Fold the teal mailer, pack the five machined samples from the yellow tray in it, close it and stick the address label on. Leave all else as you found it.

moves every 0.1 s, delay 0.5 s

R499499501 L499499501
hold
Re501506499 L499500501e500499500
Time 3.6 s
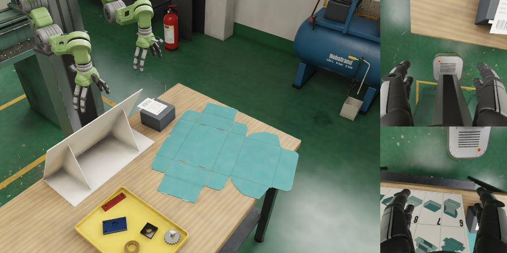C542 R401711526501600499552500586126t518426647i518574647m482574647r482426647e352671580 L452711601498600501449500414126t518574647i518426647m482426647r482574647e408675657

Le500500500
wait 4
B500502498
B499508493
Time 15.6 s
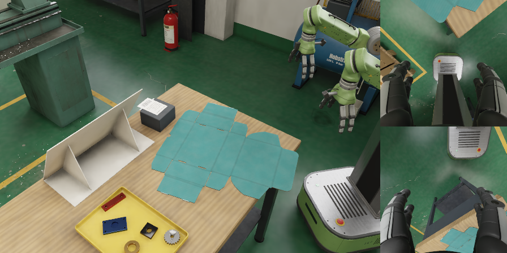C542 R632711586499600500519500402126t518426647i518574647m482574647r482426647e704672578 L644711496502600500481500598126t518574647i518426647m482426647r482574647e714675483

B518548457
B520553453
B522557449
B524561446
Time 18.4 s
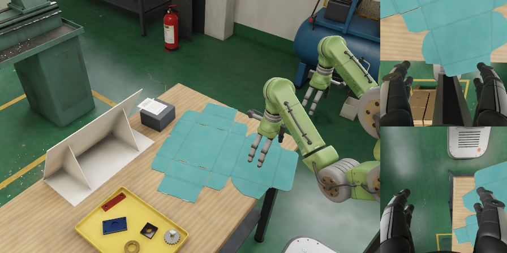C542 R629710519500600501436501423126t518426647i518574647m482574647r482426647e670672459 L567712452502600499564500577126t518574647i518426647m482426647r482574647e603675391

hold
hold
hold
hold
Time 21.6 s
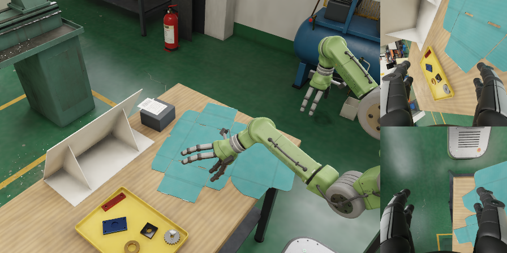C542 R629711519499600501436500423126t518426647i518574647m482574647r482426647e670672459 L506716439422562500562578503126t518574647i518426647m482426647r482574647e608679381

L504491518496524520500e510500493
L508486522498524521500e508499495
L512478527500524521500
L516470533503525521500
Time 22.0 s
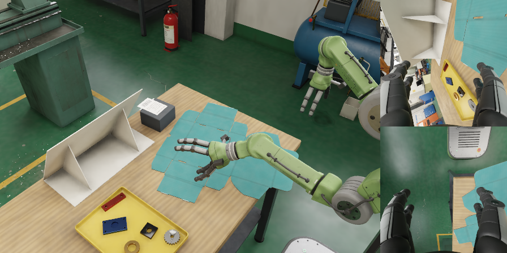C542 R629711519499600501436501423126t518426647i518574647m482574647r482426647e670672459 L500713445412542521538590478126t518574647i518426647m482426647r482574647e612681378

L520460539505526521500
L524452545507529520500e491500508
L530448549507531519500
L536449550506534516500
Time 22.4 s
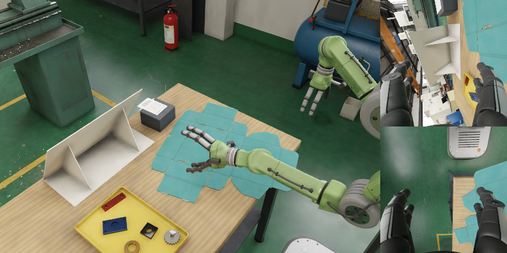C542 R629711519499600501436501423126t518426647i518574647m482574647r482426647e670672459 L503707456415518549502595468126t518574647i518426647m482426647r482574647e614681376

L541453547502535513500
L543462542497535510500e477495517
L543473536492534508500e476495518
L539485528486531506500e475494518
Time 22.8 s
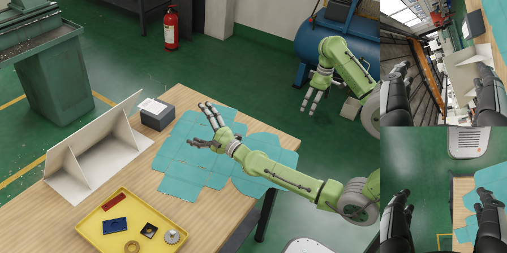C542 R629711519499600501436501423126t518426647i518574647m482574647r482426647e670672459 L513688474438492578466592482126t518574647i518426647m482426647r482574647e612681379

L533495519481527505500e476491518
L526504510477523504500e477491517
L517510502474518504500e478490516
L508514494472513504500e479490515
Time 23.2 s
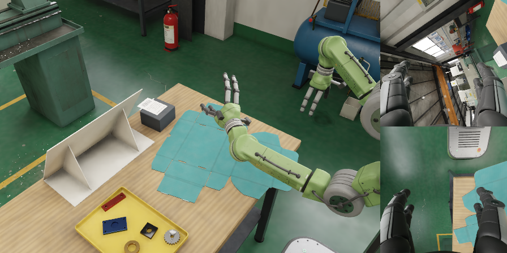C542 R629711519499600501436501423126t518426647i518574647m482574647r482426647e669672459 L531672492482488598448586501126t518574647i518426647m482426647r482574647e603679385

L500515488471508504500e481489515
L492515483471503503500
L486512480471499504500
L482510477472496504500e484487512
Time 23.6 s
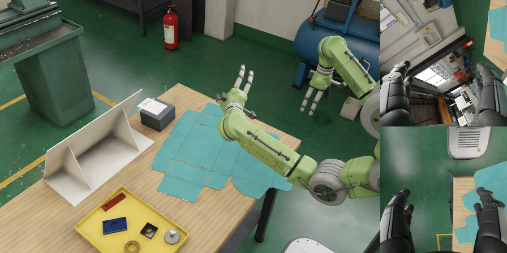C542 R629711519499600501436501423126t518426647i518574647m482574647r482426647e670672459 L543675498513517598443582493126t518574647i518426647m482426647r482574647e595676391

L479506475475494505500e486489511
L477503473477493505500e487490510
L477499473479491505500e488490509
L478497474481490505500e489491508
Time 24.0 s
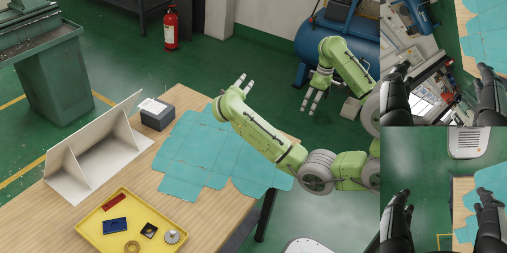C542 R629711519499600501436501423126t518426647i518574647m482574647r482426647e670672459 L541682492517554582438571466126t518574647i518426647m482426647r482574647e588671396

L479495475483490506500
L482494477486491505500
L485493480488492505500
L487493483490493504500
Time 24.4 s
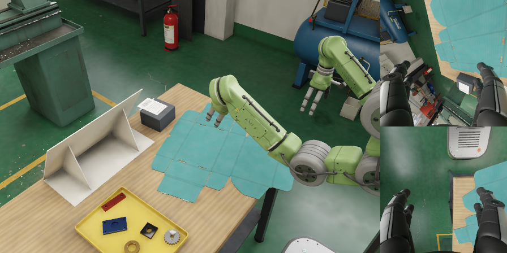C542 R629711519499600501436501423126t518426647i518574647m482574647r482426647e670672459 L531686482506579562439552440126t518574647i518426647m482426647r482574647e583667400

L490494487492494503500e496496505
L493495490495495502500e497498504
L496497494497497502500e499500502
Le499499501
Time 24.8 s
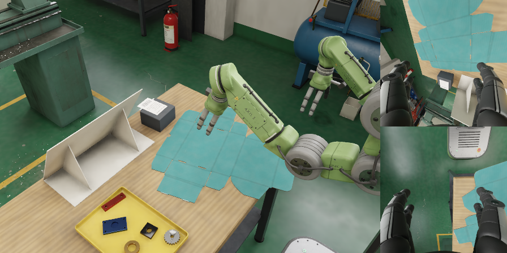C542 R629711519499600501436501423126t518426647i518574647m482574647r482426647e670672459 L523684472493589544445534424126t518574647i518426647m482426647r482574647e581664402

hold
L501499499
hold
hold
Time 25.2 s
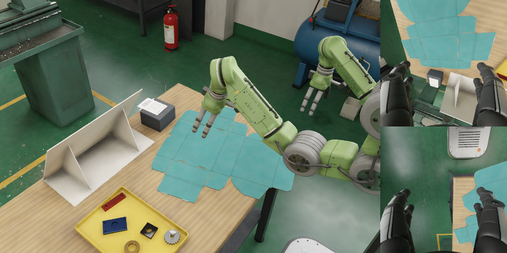C542 R629711519499600501436501423126t518426647i518574647m482574647r482426647e670672459 L519683468487592536450525417126t518574647i518426647m482426647r482574647e579662403

hold
hold
L502499499
hold
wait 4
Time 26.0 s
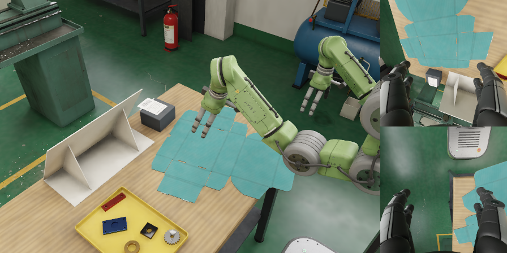C542 R629711519499600501436501423126t518426647i518574647m482574647r482426647e670672459 L519683468487592536450525417126t518574647i518426647m482426647r482574647e580662403

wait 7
R490493501499522504500t500504500i500496500m500496500r500504500
R480485502498544508500t500510500i500490500m500490500r500510500
R475481504496555509500t500512500i500489500m500489500r500511500e494487509
R476480504494556509500t500510500i500489500m500489500r500511500e493492510
R476480504492556509500t500507500i500489500m500489500r500511500e493491510 Le500500500
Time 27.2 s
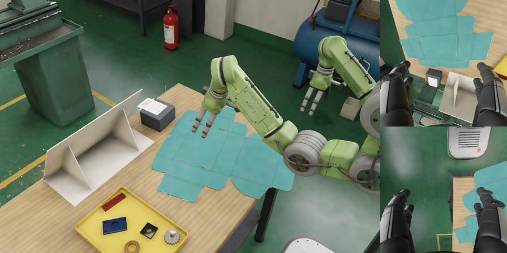C542 R629711519499600501436501423126t518426647i518574647m482574647r482426647e670672459 L519683468487592536450525417126t518574647i518426647m482426647r482574647e580662403

R475481504490555509500t500505500i500489500m500489500r500511500
R475483504488554509500t500505500i500489500m500489500r500511500
R475483504486554509500t500506500i500489499m500489499r500511499e495492508
R476482504484554509500t500507500i500489495m500489495r500511495e494494509 Le499502501
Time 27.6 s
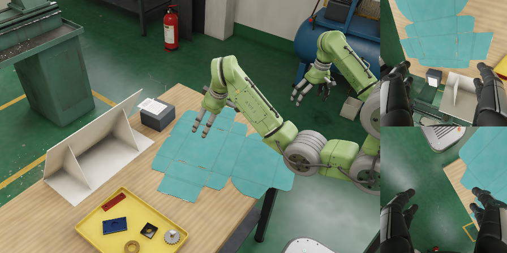C542 R619704521489599500402489482106t518439647i518561647m482561647r482439647e668668462 L519683467487592536450525417126t518574647i518426647m482426647r482574647e580662403

R475481504483554509500t500508499i500488489m500488489r500512489e493496510
R475482505481553508500t500509498i500488485m500488485r500512485e493495510
R474483506479552508500t500509494i500491489m500491489r500509489e493498512
R475482505477552508500t500509491i500497494m500497494r500503494e492499512
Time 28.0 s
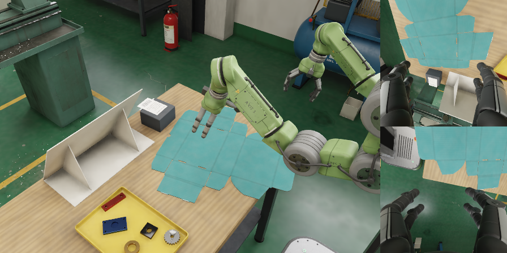C542 R608697523476597498420482558086t518446647i518548647m482548647r482452647e665662465 L519683468487592536450525417126t518574647i518426647m482426647r482574647e580662403

R478482504477548507500t500510488i500498498m500498498r500502498e494500510
R487487502485530505500t500510494i500497499m500497499r500503499
R496494500494512503500t500508500i500489496m500489496r500511496
Rt500497501i500500501m500500501r500500501 L501499498
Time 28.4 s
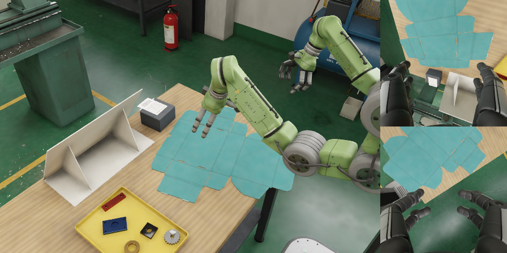C542 R597689526463593495484499599058t518458644i518532632m482532632r482468632e662661469 L519683468487592536450525417126t518574647i518426647m482426647r482574647e580663403

Rt500500496i500502501m500502501r500498501
R501500499i500506502m500506502r500495502
Rt500502496i500503500m500503500r500497500
Rt500501498
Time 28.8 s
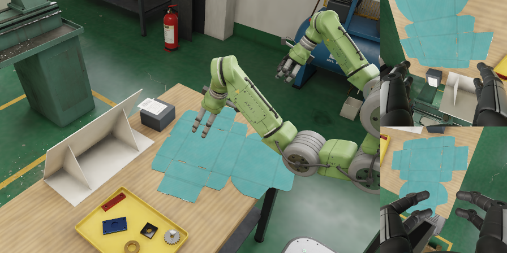C542 R591685528454589494528521594041t518470635i518527630m482527630r482473630e661660472 L519683468487592536450525417126t518574647i518426647m482426647r482574647e579663403

hold
hold
hold
R501501498e499502501 L501501499e499500500
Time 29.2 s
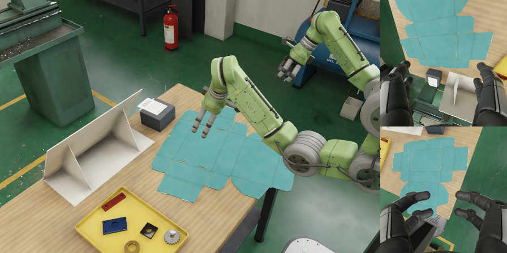C542 R591685528454588494528521594044t518470631i518530631m482530631r482471631e661660471 L519683467487592536450525417126t518574647i518426647m482426647r482574647e580663403

R501505498e499506501 L501505499e499504501
R501511499e499512501 L501511499e499511501
R501517500e499516501 L501517500e499517501
R501523500e500520500 L500523500e500520500
R501524499e500521500 L500524499e500521500
R501521499e500521500 L501521499e500521500
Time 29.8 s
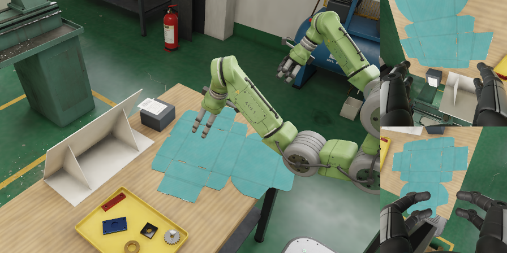C542 R591686528454589494528521594044t518470631i518530630m482530630r482470630e661662471 L519684467487592536449525417126t518574647i518426647m482426647r482574647e580663403

R501519499e499520501 L501519499e499520501
R501520499e499521501 L501520499e499521501
R501521499e499521501 L501521499e499521501
R500520499e499521501 L501519499e499521501
